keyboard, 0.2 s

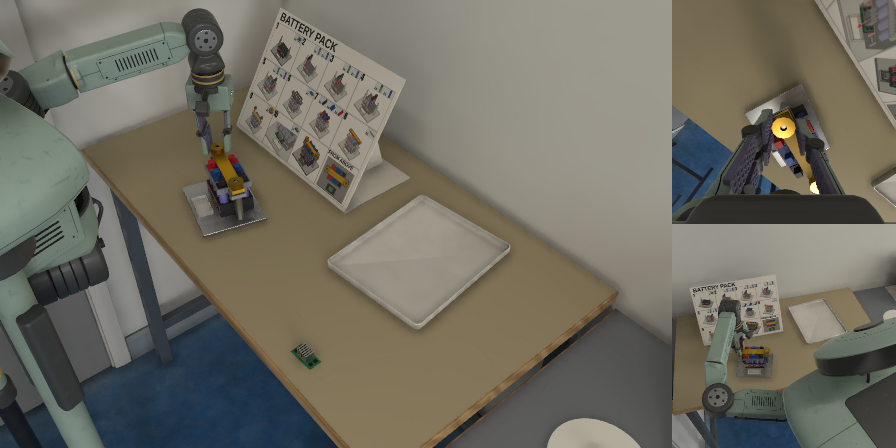R -246 808 1162, 0 100 0, 100 0 -6, 28. Base. Camera 925, 0 67 75, 100 0 0

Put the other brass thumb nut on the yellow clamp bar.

> e25 x27
